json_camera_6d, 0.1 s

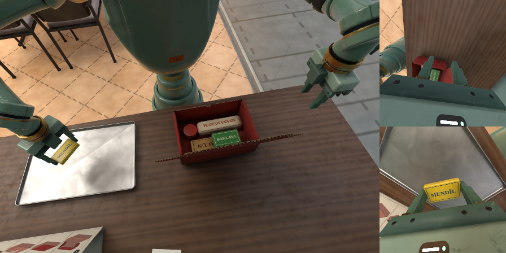R -411 77 645, 4 51 86, 46 -78 44, 79. L 328 -81 538, 5 46 89, 17 87 -46, 43. Base. Camera 1482, -5 -50 -86
{"right": {"position": [-0.411, 0.077, 0.645], "rotation": [-0.890, -0.374, 0.262, 0.455, -0.776, 0.437], "gripper": 0.079}, "left": {"position": [0.328, -0.081, 0.538], "rotation": [0.984, -0.174, 0.036, 0.171, 0.870, -0.463], "gripper": 0.043}, "base": [0.000, 0.000, 0.000]}

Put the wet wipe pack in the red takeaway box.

{"right": {"position": [-0.375, 0.069, 0.641], "rotation": [-0.851, -0.431, 0.300, 0.523, -0.747, 0.410], "gripper": 0.077}, "left": {"position": [0.329, -0.081, 0.538], "rotation": [0.984, -0.174, 0.037, 0.171, 0.870, -0.463], "gripper": 0.043}, "base": [0.000, 0.000, 0.000]}
